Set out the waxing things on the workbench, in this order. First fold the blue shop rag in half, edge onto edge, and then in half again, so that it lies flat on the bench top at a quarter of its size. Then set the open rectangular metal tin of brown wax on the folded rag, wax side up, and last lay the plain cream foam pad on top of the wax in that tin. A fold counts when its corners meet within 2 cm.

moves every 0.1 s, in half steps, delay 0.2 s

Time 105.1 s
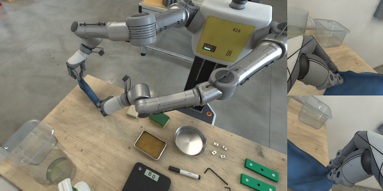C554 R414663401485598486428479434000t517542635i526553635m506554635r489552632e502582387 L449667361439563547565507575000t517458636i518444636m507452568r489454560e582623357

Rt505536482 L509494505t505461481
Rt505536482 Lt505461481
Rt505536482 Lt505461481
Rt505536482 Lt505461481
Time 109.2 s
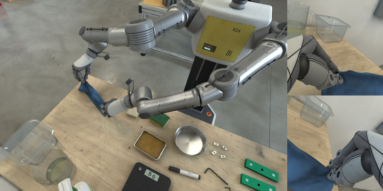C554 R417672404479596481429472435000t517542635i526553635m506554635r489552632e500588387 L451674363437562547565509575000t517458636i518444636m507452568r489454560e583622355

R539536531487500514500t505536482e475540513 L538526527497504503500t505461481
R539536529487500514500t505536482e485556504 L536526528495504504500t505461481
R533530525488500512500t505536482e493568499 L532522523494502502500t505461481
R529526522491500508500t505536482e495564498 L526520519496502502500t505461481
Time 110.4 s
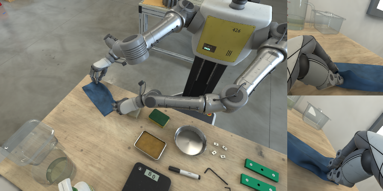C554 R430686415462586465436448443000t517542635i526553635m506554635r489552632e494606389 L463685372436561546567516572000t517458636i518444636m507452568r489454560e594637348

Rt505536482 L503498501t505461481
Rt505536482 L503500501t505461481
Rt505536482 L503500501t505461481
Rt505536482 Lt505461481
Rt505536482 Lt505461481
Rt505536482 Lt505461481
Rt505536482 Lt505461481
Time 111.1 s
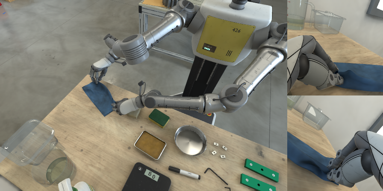C554 R430686415462586465436448443000t517542635i526553635m506554635r489552632e494606389 L462686372436561546567516572000t517458636i518444636m507452568r489454560e594637348

Rt505536482 Lt505461481
Rt505536482 Lt505461481
Rt505536482 Lt505461481
Rt505536482 Lt505461481
Rt505536482 Lt505461481
Rt505536482 Lt505461481
Rt505536482 Lt505461481
Rt505536482 Lt505461481
Rt505536482 Lt505461481
Rt505536482 Lt505461481
Rt505536482 Lt505461481
Rt505536482 Lt505461481
Rt505536482 Lt505461481i507536480
Rt505536482 Lt505461481
Rt505536482 Lt505461481
Rt505536482 Lt505461481
Rt505536482 Lt505461481
Rt505536482 Lt505461481
Rt505536482 Lt505461481
Rt505536482 Lt505461481
Rt505536482 Lt505461481
Rt505536482 Lt505461481
Rt505536482 Lt505461481
Rt505536482 Lt505461481
Rt505536482 Lt505461481
Rt505536482 Lt505461481
Rt505536482 Lt505461481
Rt505536482 Lt505461481
Rt505536482 Lt505461481
Rt505536482 Lt505461481
Rt505536482 Lt505461481
Rt505536482 Lt505461481
Rt505536482 Lt505461481
Rt505536482 Lt505461481
Rt505536482 Lt505461481
Rt505536482 Lt505461481
Rt505536482 Lt505461481
Rt505536482 Lt505461481
Rt505536482 Lt505461481
Rt505536482 Lt505461481
Rt505536482 Lt505461481
Rt505536482 Lt505461481
Rt505536482 Lt505461481
Rt505536482 Lt505461481
Rt505536482 Lt505461481
Rt505536482 Lt505461481
Rt505536482 Lt505462481
Rt505536482 Lt505462481
Rt505536482 Lt505461481
Rt505536482 Lt505461481
Rt505536482 Lt505461481
Rt505536482 Lt505462481
Rt505536482 Lt505462481
Rt505536482 Lt505461481
Rt505536482 Lt505461481
Rt505536482 Lt505461481
Rt505536482 Lt505462481
Rt505536482 Lt505462481
Rt505536482 Lt505461481
Rt505536482 Lt505461481
Rt505536482 Lt505461481
Rt505536482 Lt505462481
Rt505536482 Lt505462481
Rt505536482 Lt505462481
Rt505536482 Lt505461481
Rt505536482 Lt505461481
Rt505536482 Lt505462481
Rt505536482 Lt505462481
Rt505536482 Lt505462481
Rt505536482 Lt505461481
Rt505536482 Lt505461481
Rt505536482 Lt505462481
Rt505536482 Lt505462481
Rt505536482 Lt505462481
Rt505536482 Lt505461481
Rt505536482 Lt505461481
Rt505536482 Lt505462481
Rt505536482 Lt505462481
Rt505536482 Lt505462481
Rt505536482 Lt505462481
Rt505536482 Lt505462481
Rt505536482 Lt505462481
Rt505536482 Lt505462481
Rt505536482 Lt505462481
Rt505536482 Lt505462481
Rt505536482 Lt505462481
Rt505536482 Lt505462481
R506498504t505536482 Lt505462481
R509498507t505536483 L506496504t505462482i507535481
Rt503528488i495487494m500494496r500503500 Lt503471487i505527487m500500502r500501502
Rt501509496i498502499m500505499r500511501 L506498504t501490495i501507496m500501506r500502506
Rt499494499i500512500m500512500r500518502 Lt499506498i498489500m500501511r500502507
Rt498490500i501510499m500513500r500512500 Lt499509499i499487500m500502508r500501506
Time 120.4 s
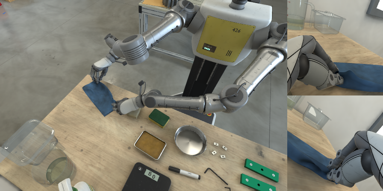C554 R431686415462586465436448443000t517542635i524555636m507555635r489553632e494607389 L463685372436561546567516572000t517458635i518443636m507452569r489454561e594637348

Rt498488500i501512499m500510500r500506499 Lt498511500i498488500r500501506
Rt499494500i500506500m500504500 Lt499506501i499496500m500500502
Rt500499500i500502500 Lt500501500
R505494502t500498501i500502501m500502501r500503500 L504496500t500501500i500499500
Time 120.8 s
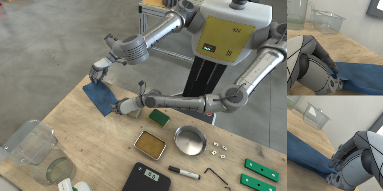C554 R431686415462586465436448443016t516534634i525566635m506568635r489568632e494607389 L463686372436561546567516572007t516466634i517432636m507454579r489456569e594637348

R509478505t499495500i500505500m500505500r500506500 L515482494t499504500i500496500
R514460507500498500500t499492500i500508500m500508500r500509500 L529466487t499505500i500495500
R516458502504490500500t498490500i500510500m500510500r500510500 L547450478497500499500
R515468494509482501500t498490500i500510500m500510500r500510500e505490496 L559442475496500495500
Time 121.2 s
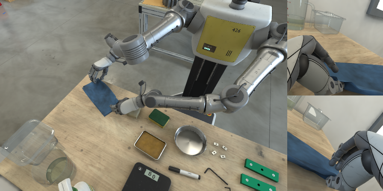C554 R432683416462586465436448443027t515529634i525572635m506572635r489573632e494604389 L464683371436561546567516572013t515470634i516429636m507453580r489457571e597636344

R509478490511474500500e500498500 L570436470495498489500
R506486489513468499500 L576434470493498483500
R505492487513464499500 L583434471490498482500
R506490484513464499500 L585434470489498481500
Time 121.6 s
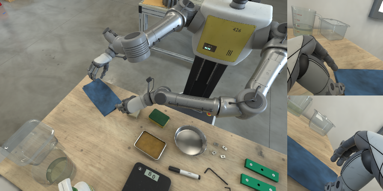C554 R434677415466587465444452433047t513519634i525583635m506583635r489583632e495603388 L475673366437565543567516573016t515472634i516426636m507453580r489457571e605629336

R507492482513466499500 L585438470489498481500
R507492482513466499500e504516498 L587438469491498480500e549404468
R506494482514466498500e500512500 L592450467491498480500e555412472
R506492482514466498500e500500500 L595462463489498481500
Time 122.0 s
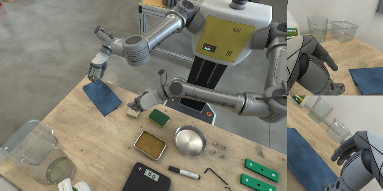C554 R436676411477592467465461415049t513518634i525583635m506584635r489584632e496608388 L494659358446576536566513574017t515472634i516426636m507453580r489457571e619608324

R507492480513464499500e496490502 L599472462491498480500
R507490480513466501500e497482503 L601478461491498480500e540464492
R505492481513466501500e497480503 L601482461489498481500e574448486
R505494481513466499500 L602484463492500482500
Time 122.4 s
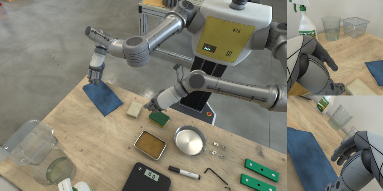C554 R437675407486595472489470405049t513518634i525583635m506584635r489584632e495606388 L514652350455585529566509575017t515472634i516426636m507453580r489457571e634595319

R507492480514466498500 L601482461492498482500
R507492480514466498500 L599484462491498480500
R507492480513466499500 L600482459489498481500
R507494482513466499500 L601482461490496482500
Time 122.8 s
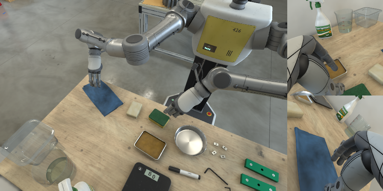C554 R438675403492598479513481403049t513518634i525583635m506584635r489584632e496607387 L535649342466591522565506576017t515472634i516426636m507453580r489457571e651585318

R508494479513466501500 L601484461492496482500
R507494480513466501500 L599484462492496482500
R508494479514466498500e489420509 L588484467493498483500e565470515
R507494480513466499500e488406512 L571488474494498485500
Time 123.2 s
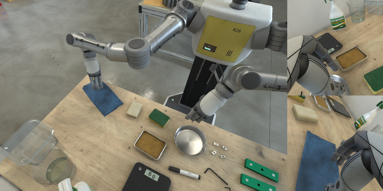C554 R439674399497599488537490408049t513518634i525583635m506584635r489584632e498611386 L556646333477596515563503577017t515472634i516426636m507453580r489457571e668578320

R507488480511468500500e498448505 L553490482495498489500
R505494487511474500500e506494498 L538494486496500491500
R503494488509482501500e505502496 L520496491
R503496492504488500500e505508496
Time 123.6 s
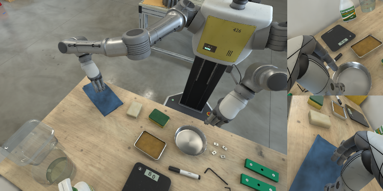C554 R440673395500600497558497418050t513518634i525583635m506584635r489584632e496598388 L570644328485598511562501578017t515472634i516426636m507453580r489457571e678574322

R503496497502494499500 L503498501
hold
R503498503500500500500
hold
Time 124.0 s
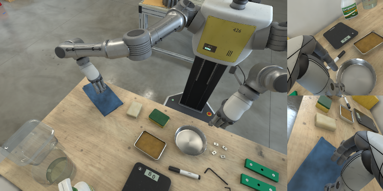C554 R441673393500600500564500423050t513518634i525583635m506584635r489584632e497599387 L572644327486598511563500578017t515472634i516426636m507453580r489457571e678574323

R503498501
hold
R500498500
L500498500
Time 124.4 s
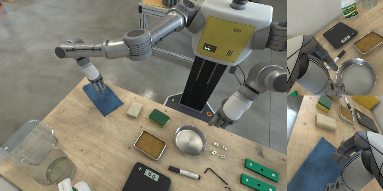C554 R441673393500600500564500423050t513518634i525583635m506584635r489584632e497599387 L572644327486599511563500578017t515472634i516426636m507453580r489457571e678574323

hold
hold
hold
R502516504
R501536508
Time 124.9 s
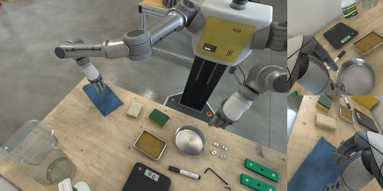C554 R441673393500600500564500423050t513518634i525583635m506584635r489584632e497599387 L572644327486599511563500578017t515472634i516426636m507453580r489457571e678574322

R501552508
R501554508500502500500
R501544506
R502530504
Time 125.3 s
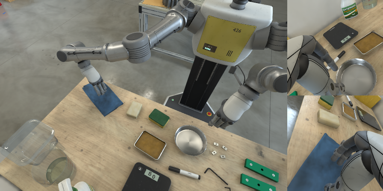C554 R440681394500600500564500423050t513518634i525583635m506584635r489584632e496606388 L572644327486599511563500578017t515472634i516426636m507453580r489457571e678574322

R503514501
hold
hold
R503498503
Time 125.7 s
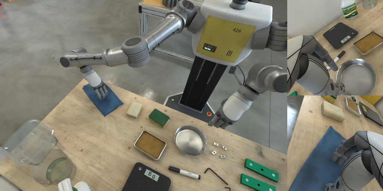C554 R440687395500600500563500423050t513518634i525583635m506584635r489584632e495609388 L572644327486599511563500578017t515472634i516426636m507453580r489457571e678574322

R503502503
R503504501
R503504501498500501500
R503504501
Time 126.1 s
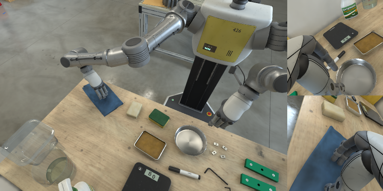C554 R440687395500600500563500422050t513518634i525583635m506584635r489584632e495609388 L572644327486599511563500578017t515472634i516426636m507453580r489457571e678574322

R501504502
R501506502
L501500502
Rt500503500i500499500m500499500r500498500
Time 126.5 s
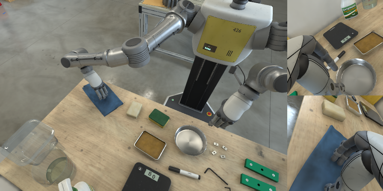C554 R441688395500600499563500423050t513518634i525583635m506583635r489584632e495609388 L572644327486598511563500578017t515472634i516426636m507453580r489457571e678574322

Rt501506500i500496500m500496500r500495500
Rr500495500
Ri500496500m500496500r500494500
R503506501500500500500t501505500i500496500m500496500r500494500
Rt501505500i500496500m500496500r500494500
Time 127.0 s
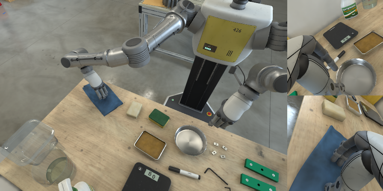C554 R440688395500600499563500422045t513520634i525581635m506581635r489580632e495609388 L572644327486598511563500578017t515472634i516426636m507453580r489457571e678574322

Rt501505500i500496500m500496500r500494500
R501504502t501506500i500496501m500496501r500494500
Rt501506500m500496501r500494500
Rt501506500i500495500m500495500r500494500
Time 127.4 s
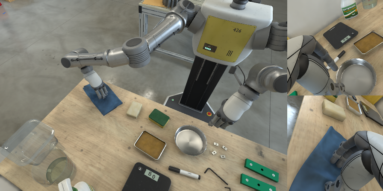C554 R441688395499600500563500422038t514522634i525576635m506576635r489572632e495609388 L572644327486598511563500578017t515472634i516426636m507453580r489457571e678574322

R502506504t501506500i500493500m500494500r500494500
Rt501506500i500493500m500494500r500494500
Rt501506500i500494500m500495500r500494499
Rt501506500i500493500m500494500r500494499
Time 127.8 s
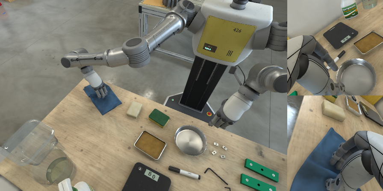C554 R441688395500600499563500423028t515528635i525572636m506571636r489565632e495609388 L572644327486598511563500578017t515472634i516426636m507453580r489457571e678574322

Rt501506500i500493500m500494500r500494500
Rt501507500i500493500m500494500
Rt501507499i500493499m500494499r500495500
R499508503t501507499i500493499m500494499r500496500
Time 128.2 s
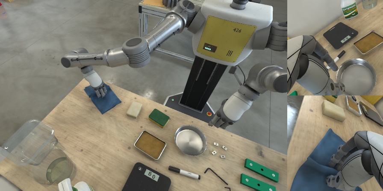C554 R441688395500600499563500422012t516535635i525563636m507562636r489556631e495609388 L572644327486598511563500578017t515472634i516426636m507453580r489457571e678574322

Rt501507500i500493500m500495500
Rt501506500i500494499m500495500
R501506502t500501499i500499499m500495500
Rt501510497i499495498m500497498
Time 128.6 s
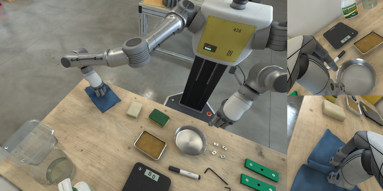C554 R441688395499600500563500422001t517539635i525556636m507557636r489552632e495609388 L572644327486598511563500578017t515472634i516426636m507453580r489457571e678574322

Rt503524491i497488495m499494496
Rt504535485i495482493m499491495
Rt505538482i495480491m499489494
Rt505537482i493482491
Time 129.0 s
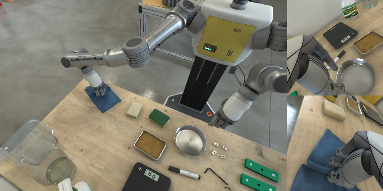C554 R440688395499600500563500422000t517540635i526555635m507556636r489552632e495609388 L572644327486598511563500578017t515472634i516426636m507453580r489457571e678574322

R503506501t505536482
Rt505536483i494481491
Rt505536483
R501504502t505536482
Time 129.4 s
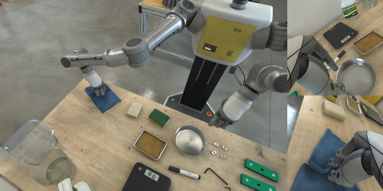C554 R440688395499600500563500422000t517541635i527554636m507556635r489552632e495609388 L572644327486598511563500578017t515472634i516426636m507453580r489457571e678574322

R498492505t505536482
R496476511t505536483
R493456514t505536483
R490442517t505536483
R489434520t505536483i493481491
R487430521t505536482e487450514
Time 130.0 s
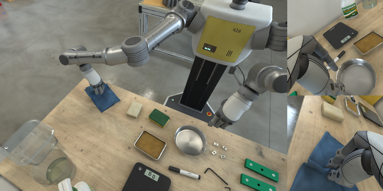C554 R439682397500600499563500422000t517542635i527554636m507556635r489552632e494605389 L571644327486599511563500578017t515472634i516426636m507453580r489457571e678574322

R485428522t505536483e485436520
R486430519t505536482e485440522
R490438517t505536482e488454518
R491448515t505536482e489454520
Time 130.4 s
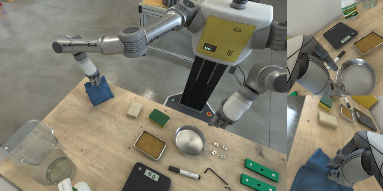C554 R436669400499600499563500422000t517542635i526555636m507556635r489552632e492597391 L572644327486598511563500578017t515472634i516426636m507453580r489457571e678574322

R494462511t505536482e494464516
R497474508t505536482
R500486504t505536482
R501494502t505536482
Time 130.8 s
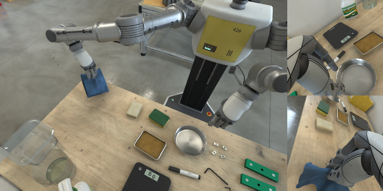C554 R433658403500600499563500423000t517542635i526555636m507556635r489552632e490586396 L572644327486599511563500578017t515472634i516426636m507453580r489457571e678574322

Rt505536482
Rt505536482
Rt505536482
Rt505536482
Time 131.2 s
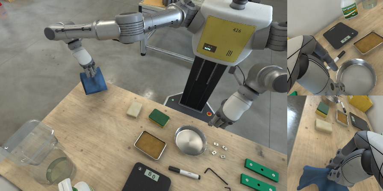C554 R433657404500600499563500423000t517542635i526555636m507556635r489552632e490586396 L572644327486599511563500578017t515472634i516426636m507453580r489457571e678574322

R505498502t505536482
Rt505536482
Rt505536482
Rt505536482
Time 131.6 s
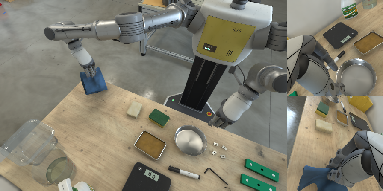C554 R433657404500600499563500422000t517542635i526555636m507556635r489552632e490586396 L572644327486599511563500578017t515472634i516426636m507453580r489457571e678574322

Rt505536482
Rt505536482
Rt505536482
Rt505536482
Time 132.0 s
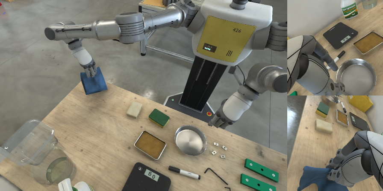C554 R433657404500600499563500423000t517542635i526555636m507556635r489552632e490586396 L572644327486599511563500578017t515472634i516426636m507453580r489457571e678574322

Rt505536482
Rt505536482
Rt505536482
Rt505536482
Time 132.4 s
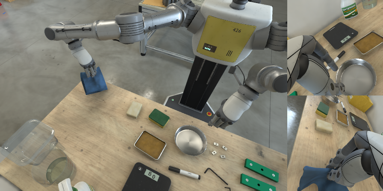C554 R433657404500600499563500423000t517542635i526555636m507556635r489552632e490586396 L572644327486599511563500578017t515472634i516426636m507453580r489457571e678574322

Rt505536482
R504498500t505536482
R508500494t505536482
R513504486t505536482
